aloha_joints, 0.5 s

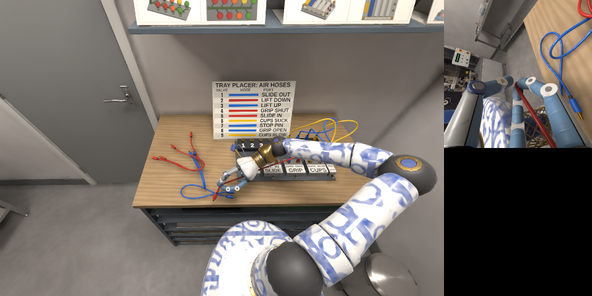R joints 64 70 72 122 -8 54 77, 344 149 131, -37 81 -45, 19 -41 -89, 6, tips 0 -17 146, 7 4 146, -7 4 146. Torso joints 595. Base. Head 0 50. Camera 17 150 735, 64 0 -77, 0 -100 0
[1.109, 1.227, 1.257, 2.137, -0.139, 0.941, 1.346, 0.04, 0.000, -0.017, 0.146, 0.007, 0.004, 0.146, -0.007, 0.004, 0.146, 0.595, 0.000, 0.000, 0.000, 0.000, 0.873]

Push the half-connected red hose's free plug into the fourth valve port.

[1.106, 1.213, 1.260, 2.158, -0.132, 0.914, 1.354, 0.03, 0.000, -0.017, 0.146, 0.006, 0.003, 0.146, -0.006, 0.003, 0.146, 0.595, 0.000, 0.000, 0.000, 0.000, 0.873]
